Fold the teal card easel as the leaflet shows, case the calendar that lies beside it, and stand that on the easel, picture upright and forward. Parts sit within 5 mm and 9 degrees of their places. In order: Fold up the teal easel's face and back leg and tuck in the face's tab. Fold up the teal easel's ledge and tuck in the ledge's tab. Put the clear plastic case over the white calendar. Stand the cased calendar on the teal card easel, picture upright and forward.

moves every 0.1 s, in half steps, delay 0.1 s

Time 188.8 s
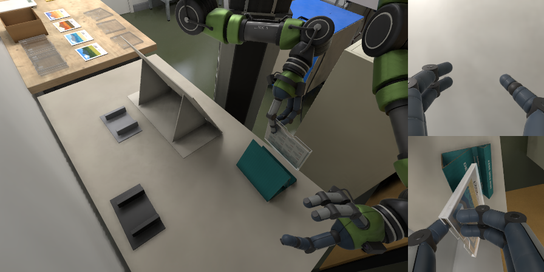C551 R563615355509594467588508546002t500468650i512487624m488487626e499568425 L544588276403475496477593470066t500543645i512459647m488459646e605548363

R502576504499500503500
R499546503
hold
R499504503
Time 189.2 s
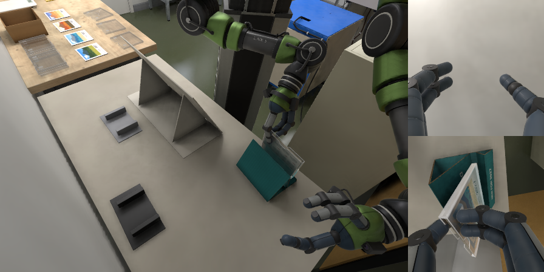C551 R564627355508594466588509546002t500468650i512487624m488487626e500568424 L544588276403475496477593470066t500543645i512459647m488459646e605548362

R499500503
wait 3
L497498503
R497498503
hold
hold
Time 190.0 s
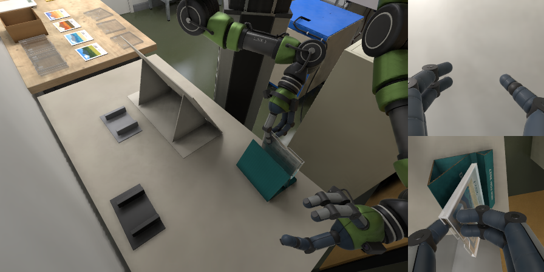C551 R564627355508594466588509546002t500468650i512487624m488487626e500568424 L544588276403475496477593470066t500543645i512459647m488459646e605548362

hold
hold
R502512504493502503500
R503526507488504507500
R503538507486504508500
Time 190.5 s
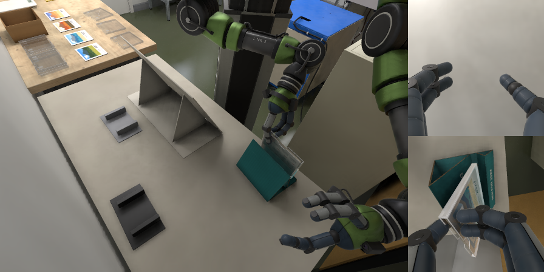C551 R564628355507593465588511546002t500468650i512487624m488487626e500568424 L544588276403475496477593470066t500543645i512459647m488459646e605548362

R503538507488504507500
R500534506
R500528504
R499522503498500501500i500500504m500499500
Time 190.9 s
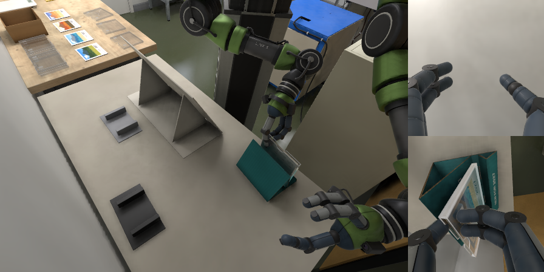C551 R564635356503591459589517543002t500468650i512487624m488487626e502568423 L544588276403475496477593470066t500543645i512459647m488459646e605548362

R499518503i500500505
Ri500499504
Ri500497503m500496499
Ri500493498m500493497
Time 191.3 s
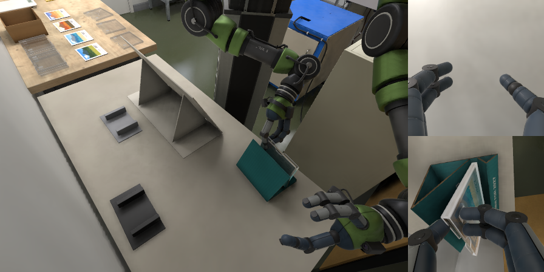C551 R564637356502591458589517543002t500471650i512490630m488490628e503568423 L544588276403475496477593470066t500543645i512459647m488459646e605548362

Ri500490494m500491495
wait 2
R496500500503500497500
R491500499504500494500
R488500498504500490500
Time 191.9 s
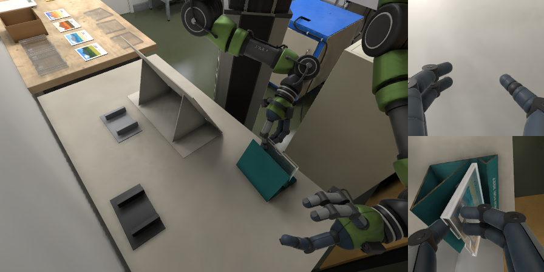C551 R564638356503591459589516543002t500470650i512490631m488489629e502568423 L544588276403475496477593470066t500543645i512459647m488459646e605548362

R488500498504500490500
R491500499
hold
hold
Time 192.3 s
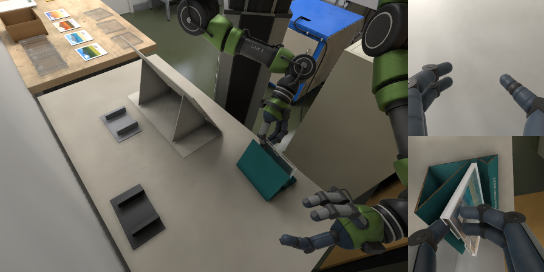C551 R562637355508592461589511543002t500470650i512489631m488489628e500568424 L544588277403475496477593470066t500543645i512459647m488459646e605548362

hold
R501502502t500514497i500498496m500498498
Rt500505499i500499498m500499499
Rt500499500i500501500m500501500
Rt500497500i500501501m500501501
Rt500496499i500503501m500503501
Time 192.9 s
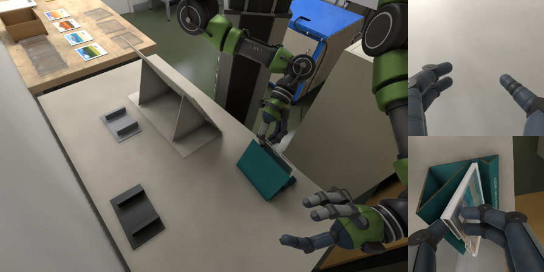C551 R562638355508592461589511543004t500469650i512490631m488490628e500568424 L544588277403475496477593470066t500543645i512459647m488459646e605548362

Rt500495499i500504501m500504501
Rt500494497i500522510m500521511
Rt500497497i500528513m500528515
Rt500500496i500529512m500529514
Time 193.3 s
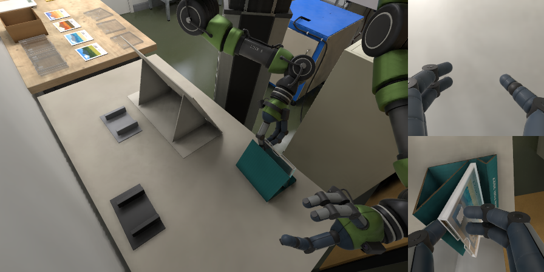C551 R562638355508592461589511543020t500464648i512502637m488501635e500568424 L544588276403475496477593470066t500543645i512459647m488459646e605548362

Rt500503497i500520507m500521508
R498498501t500504499i500512503m500512503
R496492502t500504500m500507501
R493486503t500503501i500504501m500504501
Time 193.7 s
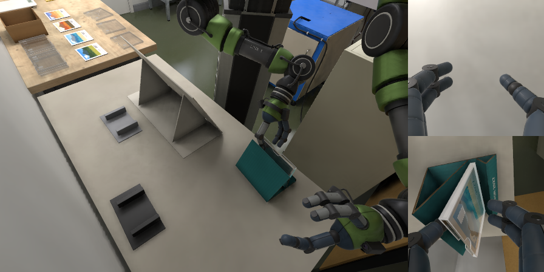C551 R562638355508592461589511543043t500467645i512526646m488526646e500568424 L544588276403475496477593470066t500543645i512459647m488459646e605548362

R487478505
R483470505
R483466505t500501500
R480466504
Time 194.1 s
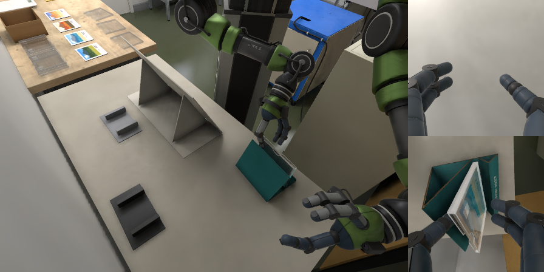C551 R560634355508592461589510544043t500469645i512529647m488529647e497568426 L544588276403475496477593470066t500543645i512459647m488459646e605548362

R480468504
R482464508
R483454527500500500500
R483442548
